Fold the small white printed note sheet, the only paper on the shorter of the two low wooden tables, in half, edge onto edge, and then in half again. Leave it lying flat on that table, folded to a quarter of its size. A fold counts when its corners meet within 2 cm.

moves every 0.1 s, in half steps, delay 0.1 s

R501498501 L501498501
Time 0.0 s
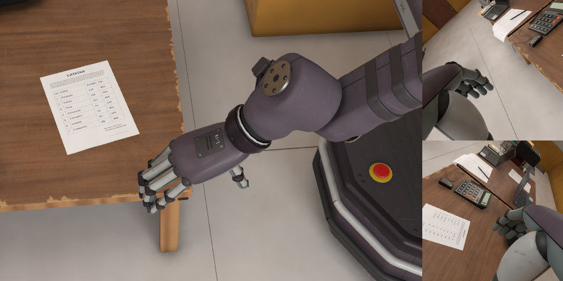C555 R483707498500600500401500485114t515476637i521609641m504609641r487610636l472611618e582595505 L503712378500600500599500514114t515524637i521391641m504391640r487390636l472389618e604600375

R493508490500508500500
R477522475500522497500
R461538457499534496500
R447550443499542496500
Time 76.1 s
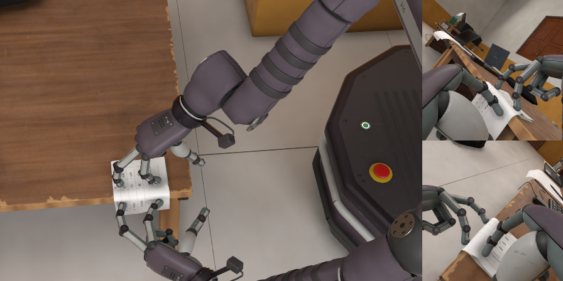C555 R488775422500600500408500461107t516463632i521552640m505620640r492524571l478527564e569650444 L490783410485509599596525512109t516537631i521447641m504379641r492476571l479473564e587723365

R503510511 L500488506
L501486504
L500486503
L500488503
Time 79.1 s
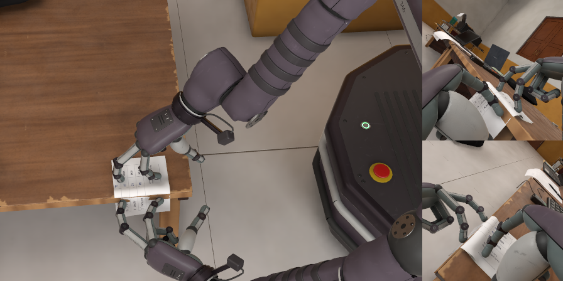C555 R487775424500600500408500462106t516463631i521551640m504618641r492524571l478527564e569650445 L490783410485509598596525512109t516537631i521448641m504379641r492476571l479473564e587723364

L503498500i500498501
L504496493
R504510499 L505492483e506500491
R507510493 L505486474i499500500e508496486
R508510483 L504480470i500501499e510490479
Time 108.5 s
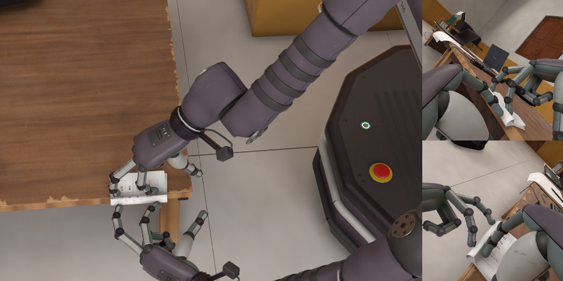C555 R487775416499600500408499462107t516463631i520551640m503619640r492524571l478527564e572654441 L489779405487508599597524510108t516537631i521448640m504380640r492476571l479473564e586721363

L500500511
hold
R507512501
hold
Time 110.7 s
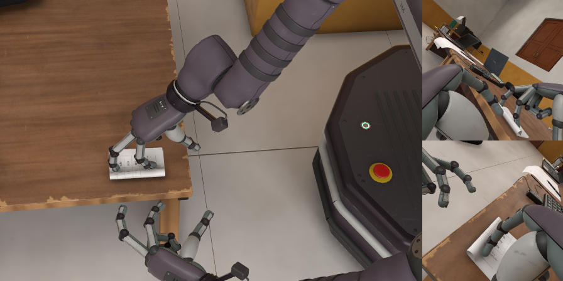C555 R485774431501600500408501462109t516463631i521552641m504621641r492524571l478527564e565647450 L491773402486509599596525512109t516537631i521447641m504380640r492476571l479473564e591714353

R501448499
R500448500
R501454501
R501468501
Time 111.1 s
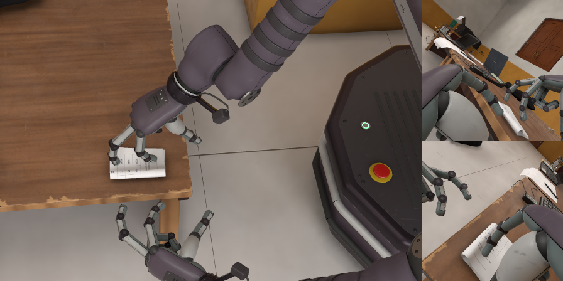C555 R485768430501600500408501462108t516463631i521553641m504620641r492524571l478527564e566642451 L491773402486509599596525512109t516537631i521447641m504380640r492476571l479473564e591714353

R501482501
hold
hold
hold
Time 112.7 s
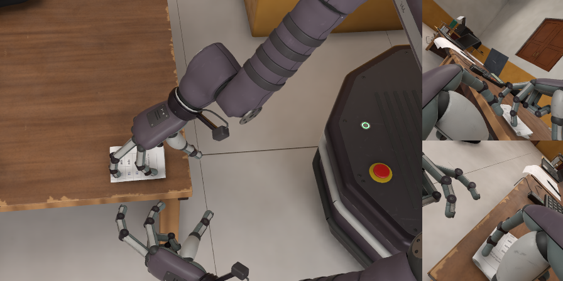C555 R486774426501600500407501464108t516463631i521553641m504620641r492524571l478527564e568649446 L491773402486509599596525512109t516537631i521447641m504380640r492476571l479473564e591714353

hold
hold
hold
R503496503
R503488503
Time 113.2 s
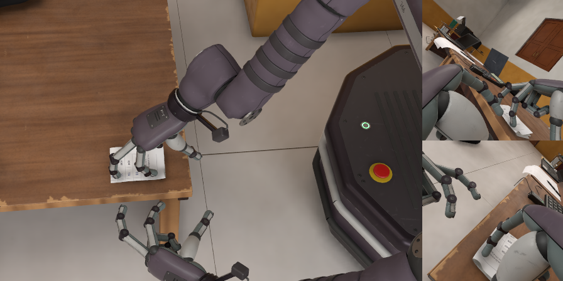C555 R486774426501600500407501464107t516463631i521552640m504619641r492524571l478527564e568650446 L491773402486509599596525512109t516537631i521447641m504380640r492476571l479473564e591714353

R503476503
R501464504
R499448507
R499436513500498500500
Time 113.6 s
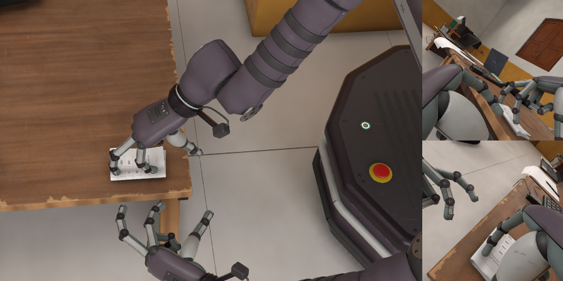C555 R486771426501600500407501464108t516463631i521553641m504620641r492524571l478527564e568647446 L491773402486509599596525512109t516537631i521447641m504380640r492476571l479473564e591714353

R497436517500496500500
R499446518500494500500
R499464516
hold
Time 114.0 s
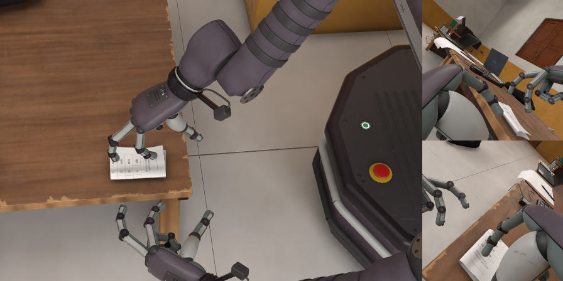C555 R485762428501600500407501462108t516463631i521553641m504620641r492524571l478527564e568639450 L491773402486509599596525512109t516537631i521447641m504380640r492476571l479473564e591714353

hold
hold
hold
hold
R504474504t499514507i501546502m500487500r498517543l497504535 L506490489t499486507i501454502m500513500r498483542l496496535
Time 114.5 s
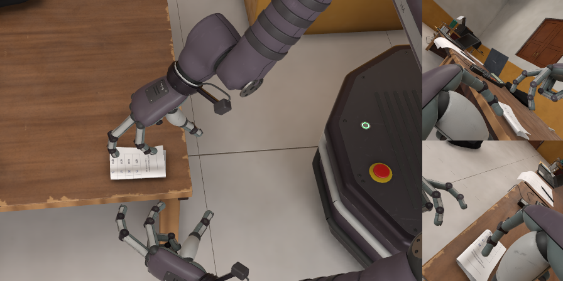C555 R485761429501600500408502462108t516463631i521553641m504620641r492524571l478527564e568637452 L491773402486509599596525512109t516537631i521447641m504380640r492476571l479473564e591714353

R507448510t499512506i500550502m500489500r496572566l493537561 L514480474t499488506i500450502m500510500r496427566l492463561
R519416521r496586556l492582550 L527464462r496413556l492418550
R531400534i499521496r498570521l496574522 L541448456t500497501i499480496r498430521l496426522e540456439
R549392550l500547494 L555436456l500453494
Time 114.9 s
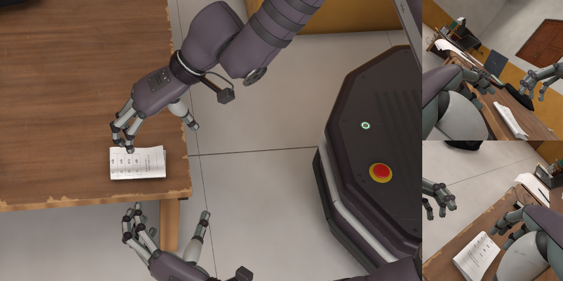C555 R487753431501600500408501462114t515475637i521601643m504610641r488597637l470583627e569632454 L493770398486509599596525512114t515525637i521398643m504390640r488403638l470417627e592712351

R563398562i500506498l502513494 L562428463i500494498l502486494
R567416566l501507496 L562432471l501493496
R563436564 L556440482
R550458549 L542456491
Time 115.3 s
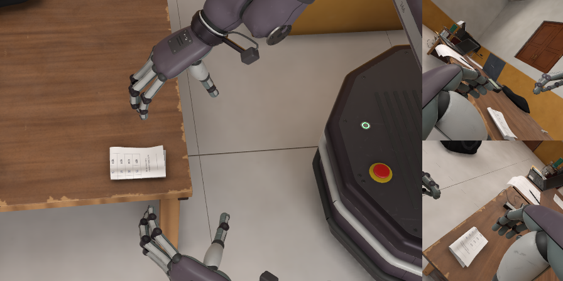C555 R495738440501600500408501462114t515475637i521609641m504610641r488610636l473606621e577615461 L502760392485509599596525512114t515524637i521391640m504390640r488390636l472390618e601703339

R533474535 L530470495l500499500
R519486518
hold
hold
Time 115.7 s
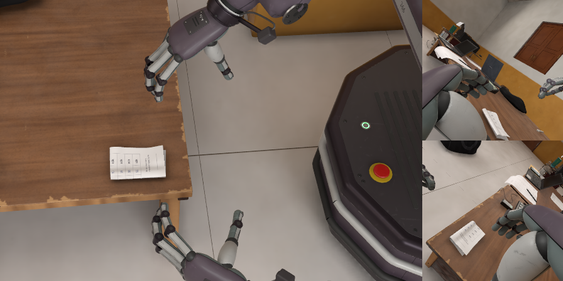C555 R501734445501600500408501462114t515475637i521609641m504610641r488610636l472607620e581608466 L507756391485509599596525512114t515524637i521391640m504390640r488390636l472388618e606697334

hold
hold
hold
hold
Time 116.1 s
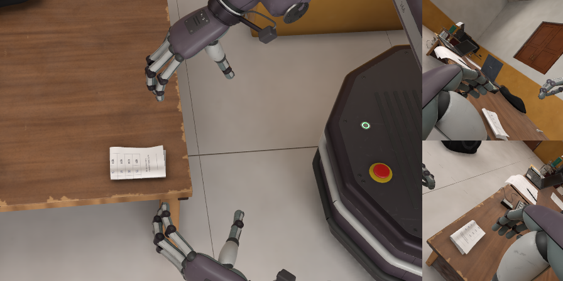C555 R501734445501600500408501462114t515475637i521609641m504610641r488610636l472607620e581608466 L507756391486509599596525512114t515524637i521391640m504390640r488390636l472389618e606697334

hold
hold
hold
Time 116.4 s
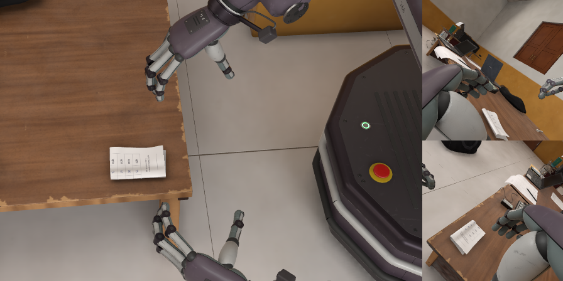C555 R501734445501600500408501462114t515475637i521609641m504610641r488610636l472607620e581608466 L507756391486509599596525512114t515524637i521391640m504390640r488390636l472389618e606697334

hold
hold
hold
hold
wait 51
done
